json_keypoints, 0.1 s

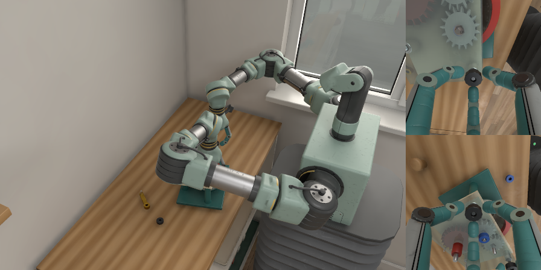R 474 -160 1039, 0 0 -100, -71 70 0, 33, tips 0 -24 147, 21 12 147, -21 12 146. L 424 24 1039, 0 0 -100, -75 -66 0, 32, tips 0 24 146, 21 -13 147, -21 -12 146. Base. Camera 34 899 2039, 33 -69 -64, -90 -43 0
{"right": {"points": [473.9, -160.3, 1159.2, 493.2, -178.4, 1039.2, 455.6, -141.4, 1039.2], "thumb": [0.0, -24.4, 146.5], "index": [21.0, 12.5, 146.5], "middle": [-21.1, 12.1, 146.3]}, "left": {"points": [424.0, 23.5, 1158.7, 404.4, 6.4, 1038.6, 443.7, 41.0, 1038.7], "thumb": [0.0, 24.1, 146.5], "index": [20.6, -12.6, 147.1], "middle": [-20.9, -12.1, 146.4]}, "base": [0.0, 0.0, 0.000]}

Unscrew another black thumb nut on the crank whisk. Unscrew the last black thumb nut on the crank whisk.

{"right": {"points": [473.3, -160.3, 1158.7, 475.5, -182.0, 1038.6, 472.1, -138.1, 1038.7], "thumb": [0.0, -19.4, 146.5], "index": [17.0, 9.5, 146.5], "middle": [-17.1, 10.1, 146.3]}, "left": {"points": [424.1, 24.2, 1159.5, 402.7, 24.4, 1039.5, 445.4, 24.3, 1039.5], "thumb": [0.0, 19.1, 146.5], "index": [15.6, -8.6, 146.1], "middle": [-16.9, -10.1, 146.4]}}
